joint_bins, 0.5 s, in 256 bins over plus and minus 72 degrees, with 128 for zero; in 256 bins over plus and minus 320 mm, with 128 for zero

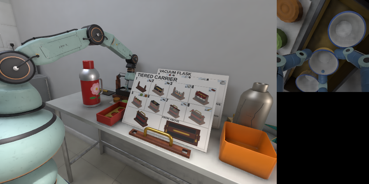R joints 24 58 57 0 68 -9, 572 -263 920, -12 2 -99, 96 -25 -12, 46, tips 0 -30 146, 27 16 146, -27 15 146. Torso joints 315. Base. Camera -342 -585 1238, 91 25 -32, 27 -96 3

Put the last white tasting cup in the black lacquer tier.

128 128 127 128 128 128 91 128 124 129 133 131 130 123 131 130 128 128 128 128
